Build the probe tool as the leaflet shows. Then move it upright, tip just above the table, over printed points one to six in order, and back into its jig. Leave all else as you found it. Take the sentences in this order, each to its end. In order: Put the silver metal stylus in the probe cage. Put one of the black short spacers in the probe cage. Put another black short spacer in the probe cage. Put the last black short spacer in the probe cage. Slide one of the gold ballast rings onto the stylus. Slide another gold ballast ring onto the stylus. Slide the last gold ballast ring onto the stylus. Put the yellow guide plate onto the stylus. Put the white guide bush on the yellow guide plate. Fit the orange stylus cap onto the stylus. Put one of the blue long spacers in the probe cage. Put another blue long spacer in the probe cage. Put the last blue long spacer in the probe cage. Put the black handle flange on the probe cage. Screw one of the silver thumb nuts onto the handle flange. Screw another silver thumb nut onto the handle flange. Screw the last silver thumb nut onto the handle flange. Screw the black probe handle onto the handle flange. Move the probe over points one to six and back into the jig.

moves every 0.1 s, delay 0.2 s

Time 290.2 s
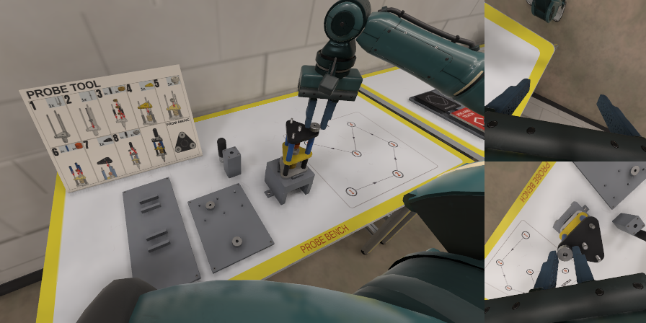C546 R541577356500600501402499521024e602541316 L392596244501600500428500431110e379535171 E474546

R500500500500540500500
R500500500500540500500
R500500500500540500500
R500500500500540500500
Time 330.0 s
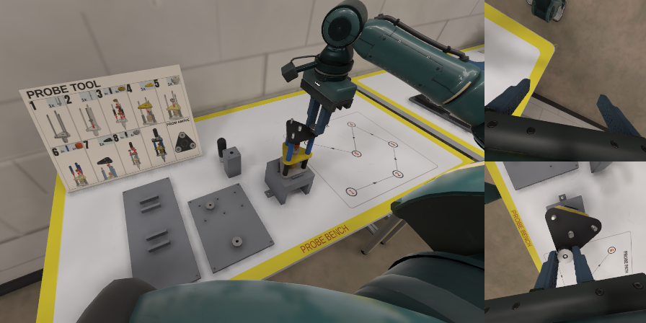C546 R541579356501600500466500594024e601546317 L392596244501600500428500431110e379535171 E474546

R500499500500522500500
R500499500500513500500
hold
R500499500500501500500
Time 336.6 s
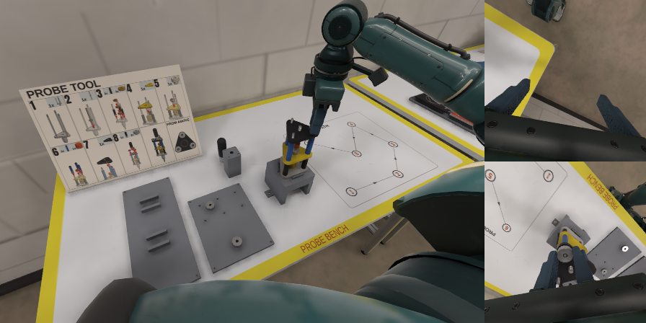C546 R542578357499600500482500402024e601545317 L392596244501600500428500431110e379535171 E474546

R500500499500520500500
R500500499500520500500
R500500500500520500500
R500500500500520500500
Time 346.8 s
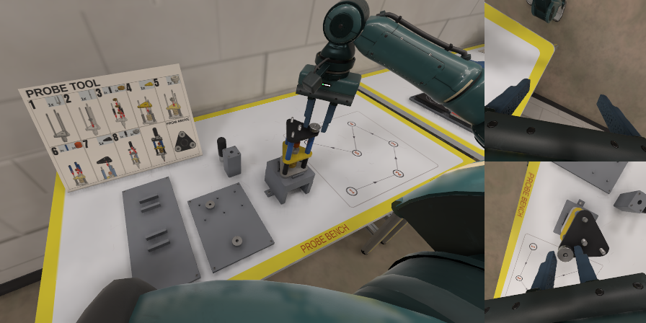C546 R542577356500600500406500535030e601545317 L392595244501600500428500431110e379535171 E474546

R500500500500446500500
R500501500500446500500
R500500501500446500500
R500500500501446500500
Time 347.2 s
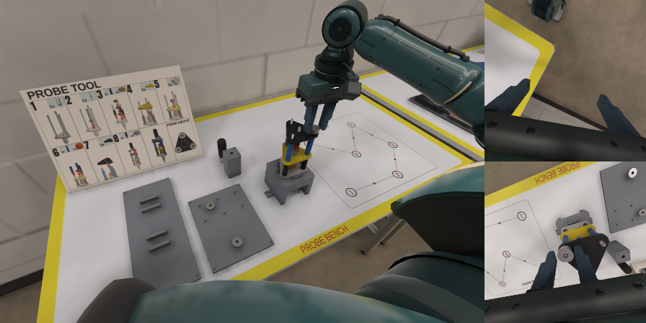C546 R542579356500600500410500457030e601546316 L392596244501600500428500431110e379535171 E474546

R500500500501446500500
R500500500500448500500
R500500500500452500500
R500500500500462500500
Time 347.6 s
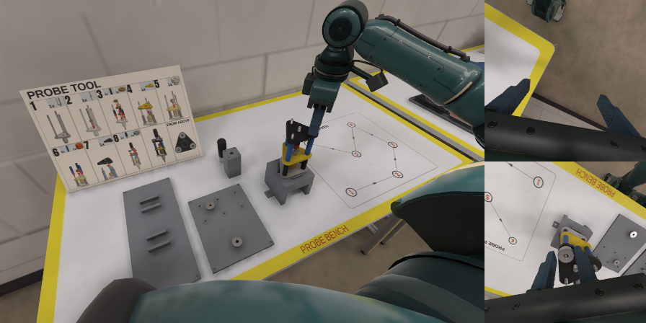C546 R542579357499600501468501405030e601546316 L392596244501600500428500431110e379535171 E474546

R500500500500474500500
R499500500500485500500
R499500500500493500500
R500500500
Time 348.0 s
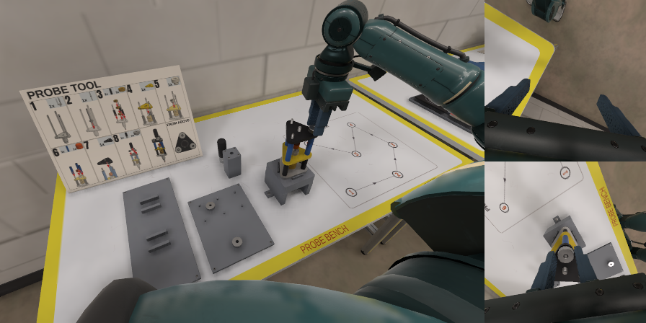C546 R542579357499600500518500402030e601546316 L392596244501600500428500431110e379535171 E474546

hold
R500500500500501500470
hold
hold
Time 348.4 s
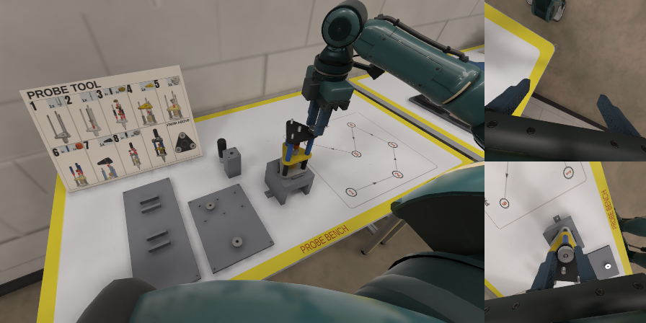C546 R542579357499600500521500402030e601546317 L392596244501600500428500431110e379535171 E474546

R500500501
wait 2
R500500501500504500500
R500500501500509500500
R500500500500514500500
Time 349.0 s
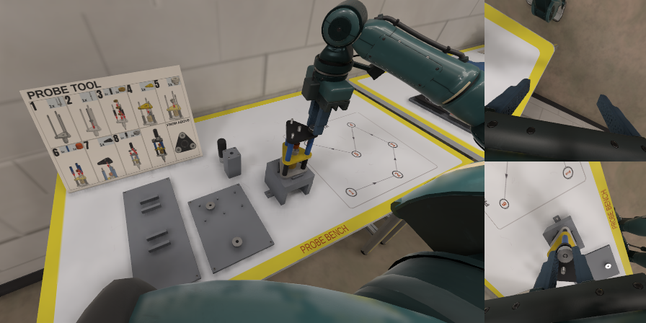C546 R542579357499600500521500402024e601546317 L392596244501600500428500431110e379535171 E474546

R500500500501517500500
R500500500501514500500
R500500501500509500500
R500500501500507500500
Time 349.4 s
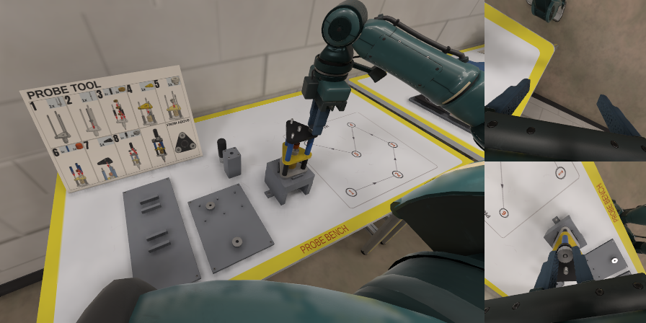C546 R542579357499600500507500400024e601546317 L392596244501600500428500431110e379535171 E474546

R500500501500507500500
R500500500500506500500
R500500500500506500500
R500500500500507500500
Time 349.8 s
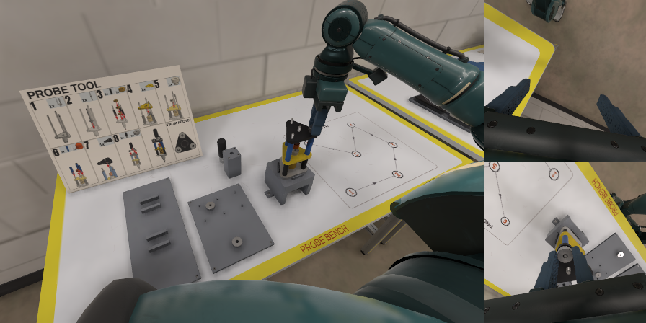C546 R542579357499600500493500400024e601546317 L392596244501600500428500431110e379535171 E474546

R500500501500507500500e501497500
R500500501500507500500
R500500501500507500500
R500500500500506500500
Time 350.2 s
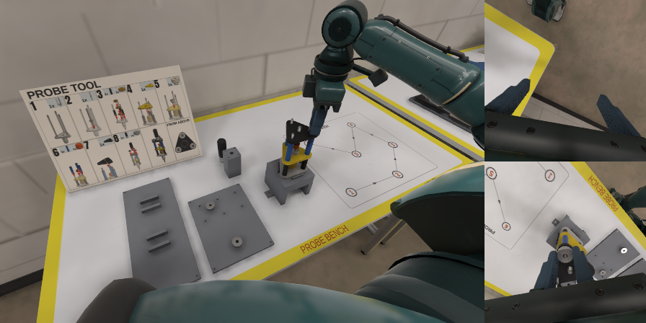C546 R542579357499600500484500401024e601546317 L392596244501600500428500431110e379535171 E474546

R500500500500507500500
R500500500500511500500
R500500500500516500500
R500500500500518500500
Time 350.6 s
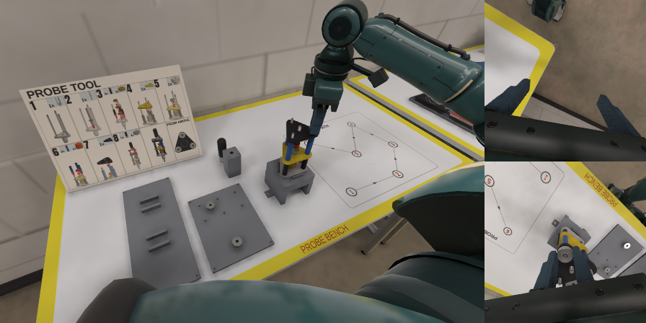C546 R542578357499600500475500403024e601545317 L392596244501600500428500431110e379535171 E474546

R500501500500518500500
R500501500500517500500
R500500501500517500500
R500500501500517500500
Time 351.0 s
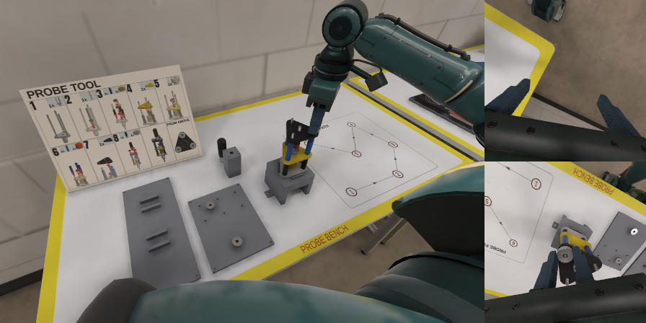C546 R542578356499600500452500412024e601545317 L392596244501600500428500431110e379535171 E474546

R500500501500518500500
R501500500500518500500
R501500500500518500500
R500500500500514500500
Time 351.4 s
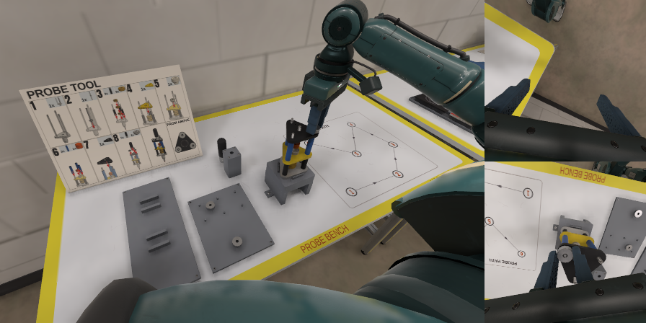C546 R542578356500600500432500427024e601546317 L392596244501600500428500431110e379535171 E474546

R500500501500509499500
R500500501500506499500
R500500501500506500500
R500500500501506500500
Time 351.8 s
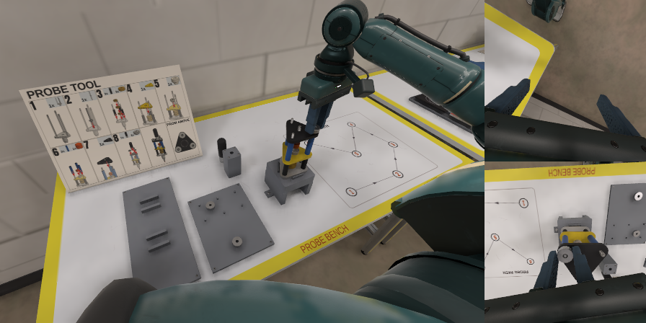C546 R542578356500600500419500442024e601546317 L392596244501600500428500431110e379535171 E474546

R500500500501507500500
R501500500500510500500
R501500501500515500500
R500500501500517500500
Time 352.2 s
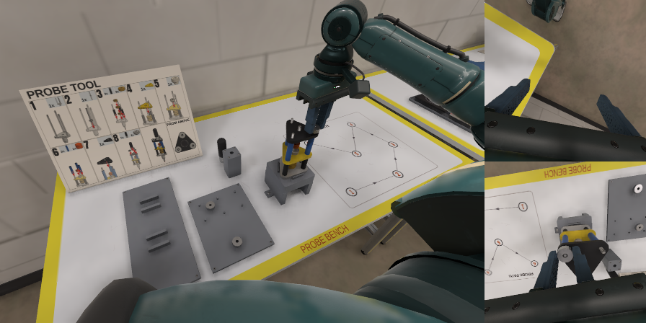C546 R542578356500600501415501448024e601546317 L392596244501600500428500431110e379535171 E474546

R500500500500517500500
R500500500500518500500
R500500500500518500500
R500500500500513500500
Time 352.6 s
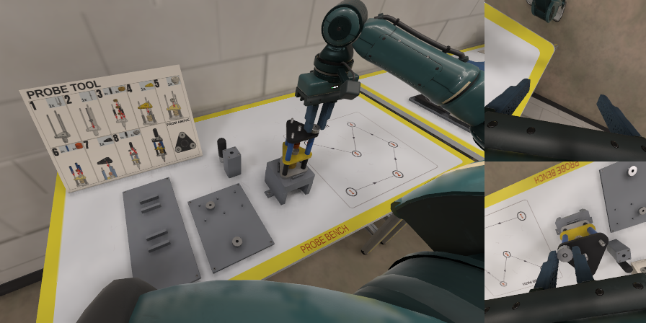C546 R542578356500600501406500467024e601546317 L392596244501600500428500431110e379535171 E474546

R500500500500509500500
R500500500500507500500
R500500500500506500500
R500500500500506500500
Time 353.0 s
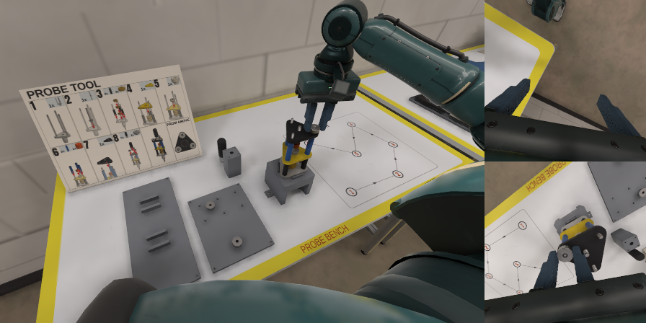C546 R542578356500600501401500488024e601546317 L392596244501600500428500431110e379535171 E474546

R500500500500507500500
R500500500500511500500
R500500500500515500500
R500500500500517500500e501497500
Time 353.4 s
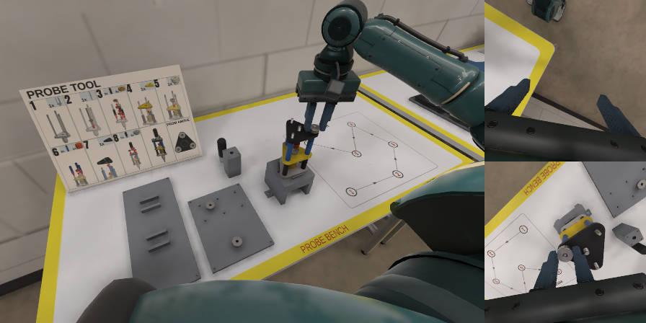C546 R542578356500600501400500499024e601546317 L392596244501600500428500431110e379535171 E474546

R500500500500517500500
R500500500500518500500
R500500500500517500500
R500500500500511500500
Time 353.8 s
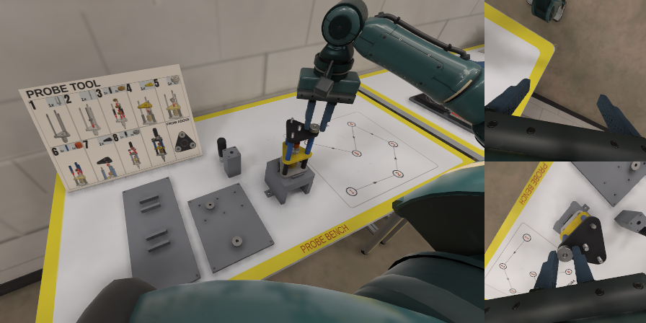C546 R541578356501600501402501519024e601545317 L392596244501600500428500431110e379535171 E474546

hold
hold
hold
hold
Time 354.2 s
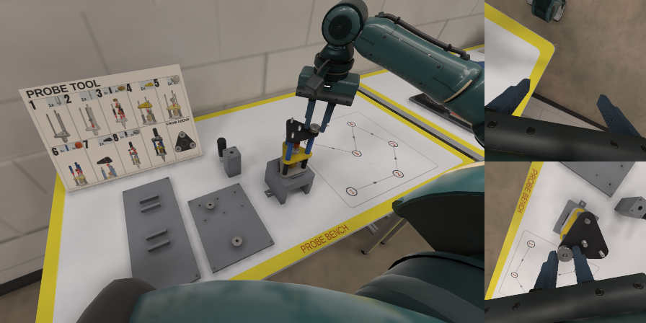C546 R541578356501600500407501537024e601545317 L392595244501600500428500431110e379535171 E474546

hold
R499501500
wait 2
R500501500500503500500
R500501500500506500500
R500501500500508500500
R500501500500509500500
R500501500500509500500
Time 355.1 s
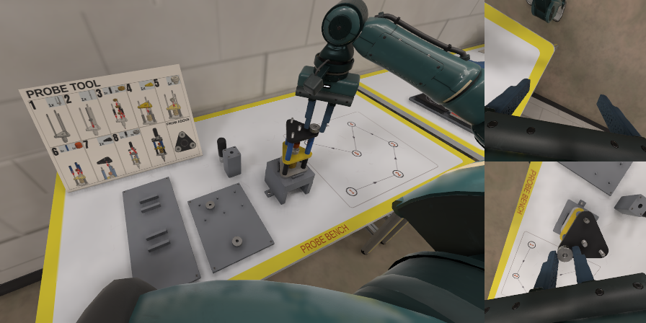C546 R541578356501600500409501540024e601545317 L392595244501600500428500431110e379535171 E474546

R500501500500507500500
R500501500500504500500
hold
hold
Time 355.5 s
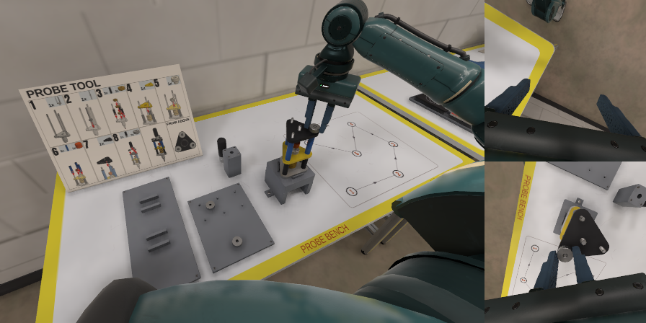C546 R541578356501600500414501551024e601545317 L392595244501600500428500431110e379535171 E474546

R500500500500501500515
R500500500500501500508
hold
hold
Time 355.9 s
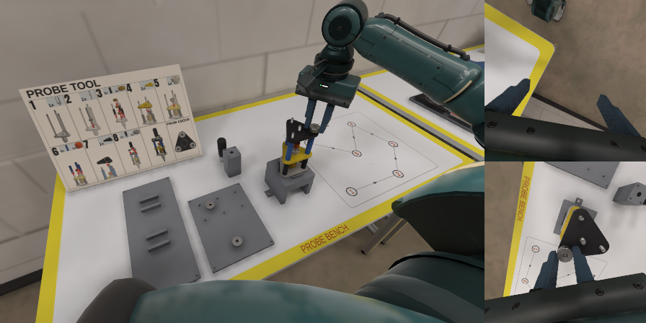C546 R541578356501600500415501552026e601545317 L392595244501600500428500431110e379535171 E474546

R500500500
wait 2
R500498500
R500495500
R499491500
R499488500
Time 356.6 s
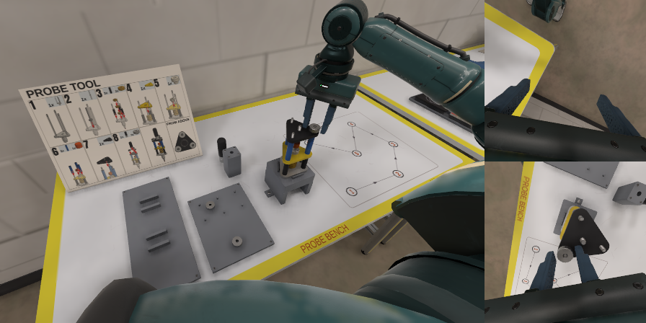C546 R541578356501600500415501553032e601545317 L392595244501600500428500431110e379535171 E474546

R500486500
R500486500e499492502
R501490500
R501493500
